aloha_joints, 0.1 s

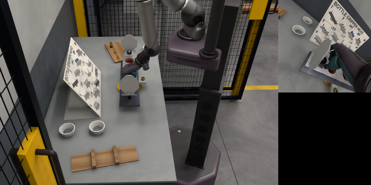R joints -36 51 14 136 33 -48 -10, 308 233 151, 0 0 -100, 94 33 0, 8, tips -4 31 124, 34 63 126, 6 45 70, -10 42 62, -22 41 56. Torso joints 864. Base. Camera -146 1282 1033, 27 -72 -63, -93 -36 0
[-0.628, 0.886, 0.249, 2.382, 0.581, -0.836, -0.166, 0.08, -0.004, 0.031, 0.124, 0.034, 0.063, 0.126, 0.006, 0.045, 0.070, -0.010, 0.042, 0.062, -0.022, 0.041, 0.056, 0.864, 0.000, 0.000, 0.000]

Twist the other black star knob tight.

[-0.628, 0.886, 0.249, 2.383, 0.581, -0.837, -0.165, 0.00, 0.004, 0.041, 0.123, 0.027, 0.052, 0.123, 0.006, 0.045, 0.069, -0.010, 0.042, 0.062, -0.021, 0.041, 0.056, 0.864, 0.000, 0.000, 0.000]
